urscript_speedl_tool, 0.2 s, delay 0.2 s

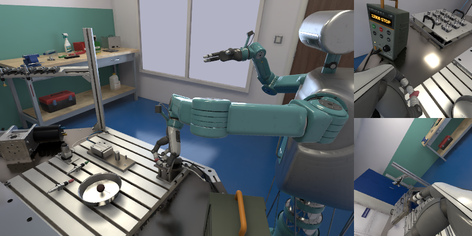R 182 162 988, -66 -5 -75, -72 32 61, 96, tips 15 -12 123, 21 106 124, 4 106 125. L -67 472 613, -70 71 -13, -58 -44 68, 0, tips 18 -38 106, 18 -59 108, 6 -45 62. Camera 1432, 1 44 90, 100 -2 0

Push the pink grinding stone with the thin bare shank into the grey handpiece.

speedl(in_tool([0.000, 0.000, 0.000, 0.00, 0.00, 0.00]), a=5) # right
rq_move(0) # right
set_thumb([0.000, 0.000, 0.000]) # right
set_index([0.000, 0.000, 0.000]) # right
set_middle([0.000, 0.000, 0.000]) # right
speedl(in_tool([-0.001, 0.002, -0.006, 0.00, 0.00, 0.00]), a=5) # left
rq_move(247) # left
set_thumb([0.000, 0.007, 0.002]) # left
set_index([-0.001, -0.012, -0.001]) # left
set_middle([0.000, 0.000, 0.000]) # left
